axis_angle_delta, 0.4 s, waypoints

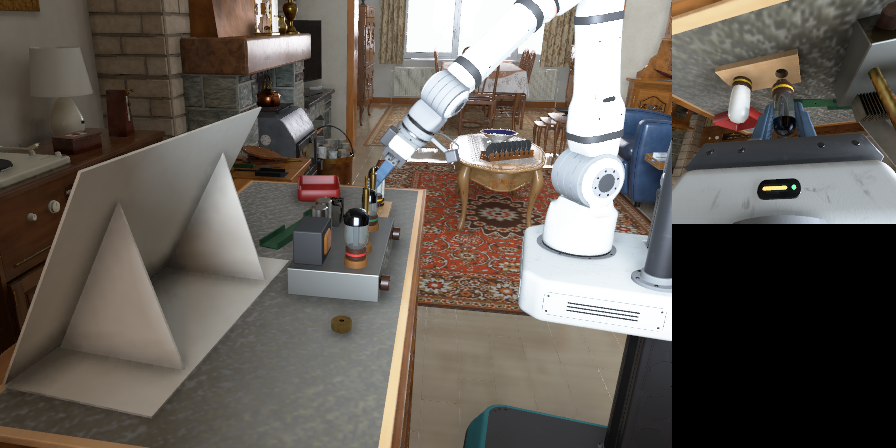R 477 198 1024, 58 1 -82, -1 100 0, 28. Camera 201 1258 1333, 30 -89 -34, -95 -32 0

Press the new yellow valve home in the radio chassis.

position: -8.8 12.5 4.4; rotation: -0.03 0.06 1.00 3.9; gripper: 2.0
